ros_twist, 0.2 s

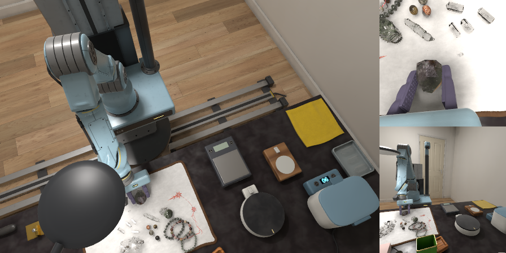R 517 -65 20, 59 3 -80, 4 -100 -1, 40. Camera 746 44 970, -39 17 -91, 39 92 0

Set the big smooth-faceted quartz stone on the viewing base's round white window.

twist: {linear: {x: 0.003, y: 0.026, z: 0.087}, angular: {x: 0.00, y: 0.00, z: 0.00}}
gripper: {position: 0.030}
